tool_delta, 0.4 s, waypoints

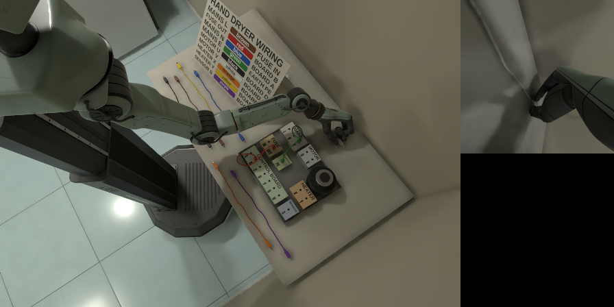R 332 1149 380, 30 69 -66, 91 -1 41, 5, tips 19 40 149, 21 75 150, 8 53 89, -14 49 80. Base. Camera 2045, -8 96 28, 100 8 0

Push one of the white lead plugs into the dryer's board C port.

R501500501500500500495t500507500i501493500m500500500r500500499 B500500500
